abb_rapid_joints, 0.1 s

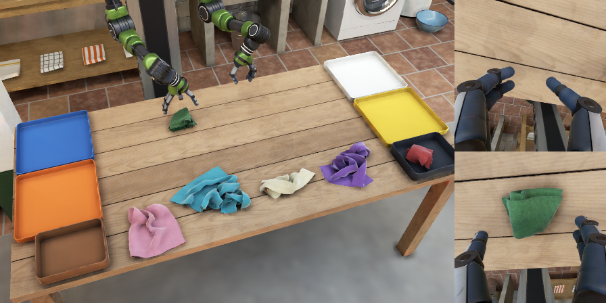R joints -17 14 78 38 -81 104, 535 -11 97, 0 0 -100, 1 -100 0, 126, tips 0 -75 145, 12 74 147, -12 74 146. L joints 20 9 94 41 -108 88, 503 301 152, 1 0 -100, 12 -99 0, 47, tips 0 33 146, 12 -32 147, -12 -31 147. Torso joints 756. Base. Camera 1978 -250 1393, -64 20 -74, 31 95 0
T_ROB_R: MoveAbsJ [-17.0,14.5,78.0,38.5,-81.4,104.0], vmax, fine, tool0;
T_ROB_R: g_MoveTo 126.1;
T_ROB_R: Set_thumb [0.0,-75.3,145.2];
T_ROB_R: Set_index [11.5,73.5,146.5];
T_ROB_R: Set_middle [-11.5,73.7,146.4];
T_ROB_L: MoveAbsJ [20.1,8.9,94.4,41.5,-108.3,88.5], vmax, fine, tool0;
T_ROB_L: g_MoveTo 47.5;
T_ROB_L: Set_thumb [0.0,33.0,145.7];
T_ROB_L: Set_index [11.5,-31.7,146.8];
T_ROB_L: Set_middle [-11.5,-31.4,146.9];
Set_torso [756.4];
Set_base [0.0,0.0,0.0];

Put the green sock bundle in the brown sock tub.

T_ROB_R: MoveAbsJ [-17.0,14.5,77.4,38.3,-80.6,104.3], vmax, fine, tool0;
T_ROB_R: Set_thumb [0.0,-75.6,145.1];
T_ROB_R: Set_index [11.5,73.9,146.4];
T_ROB_L: g_MoveTo 47.6;
T_ROB_L: Set_thumb [0.0,33.3,145.3];
T_ROB_L: Set_index [11.5,-32.0,146.9];
T_ROB_L: Set_middle [-11.5,-31.5,146.9];
Set_base [0.1,0.1,0.0];
